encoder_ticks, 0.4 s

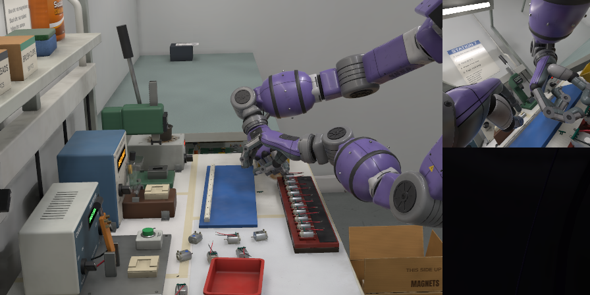R joints 75 46 -48 50 106 -104 -74, 427 -321 36, -54 10 -84, 14 99 3, 4, tips 18 31 106, 19 57 108, 7 44 68, -10 41 61. L joints 52 -10 -65 81 -50 -49 64, 508 -246 84, 64 -23 -73, -66 32 -68, 10, tips 15 -34 124, 21 -59 126, 4 -59 125, -12 -60 122. Torso joints 404. Base. Camera 492 1248 570, 6 -96 -28, -100 -5 -3
2903,2573,1497,2620,3252,866,1204,4,18,31,106,19,57,108,7,44,68,-10,41,61,2640,1929,1303,2969,1484,1485,2778,10,15,-34,124,21,-59,126,4,-59,125,-12,-60,122,404,0,0,2048

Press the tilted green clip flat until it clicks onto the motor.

2903,2570,1497,2615,3250,867,1200,2,18,32,105,19,53,107,7,44,69,-10,41,61,2640,1929,1303,2969,1484,1485,2778,10,15,-34,124,21,-59,126,4,-59,125,-13,-60,122,404,0,0,2048
